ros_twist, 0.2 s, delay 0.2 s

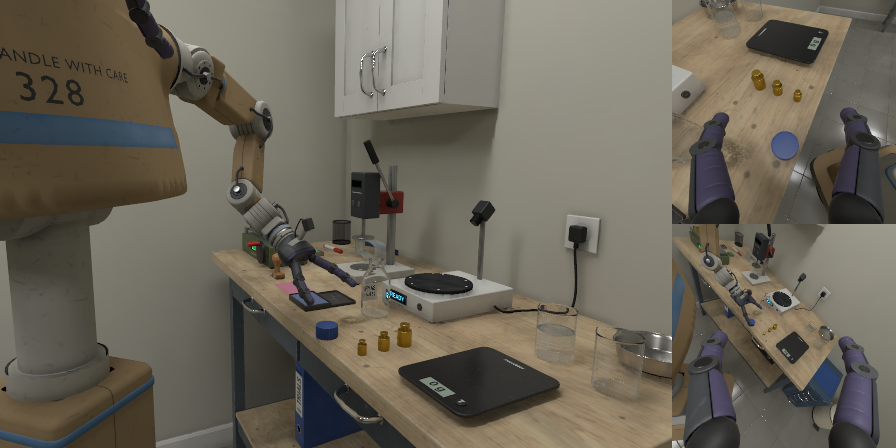R 277 -15 525, 21 87 -45, 93 -4 36, 126, tips 0 -74 146, 0 74 147. L 278 404 104, 78 -25 -58, -31 -95 -1, 126, tips 0 75 146, 0 -74 147. Camera 558 -469 380, -29 94 -15, 95 30 1

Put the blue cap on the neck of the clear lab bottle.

right_twist: {linear: {x: 0.000, y: 0.000, z: 0.000}, angular: {x: 0.00, y: 0.00, z: 0.00}}
right_gripper: {position: 0.126}
right_thumb: {thumb_x: 0.000, thumb_y: 0.000, thumb_z: 0.000}
right_index: {index_x: 0.000, index_y: 0.000, index_z: 0.000}
left_twist: {linear: {x: -0.057, y: 0.019, z: -0.037}, angular: {x: 0.02, y: 0.12, z: 0.20}}
left_gripper: {position: 0.126}
left_thumb: {thumb_x: 0.000, thumb_y: 0.000, thumb_z: 0.000}
left_index: {index_x: 0.000, index_y: 0.000, index_z: 0.000}
